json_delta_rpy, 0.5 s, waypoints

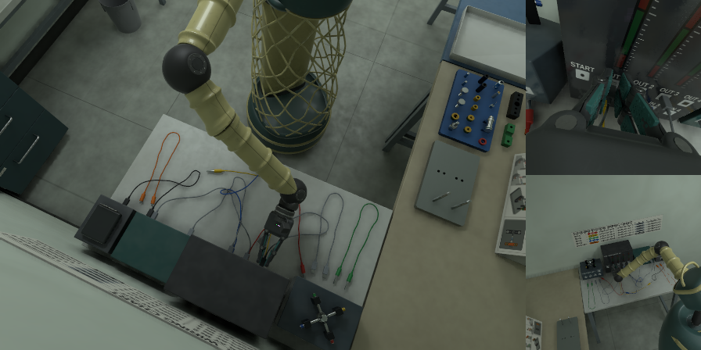R 913 -525 113, 68 -65 -34, -69 -72 0, 15. Base. Camera 983 -580 1175, -30 13 -95, 34 94 2

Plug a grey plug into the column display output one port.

{"arm": {"position": {"x": 5.4, "y": -5.5, "z": 0.3}, "rotation": {"roll": -0.2, "pitch": -0.3, "yaw": -0.3}, "grip": 0.07}}
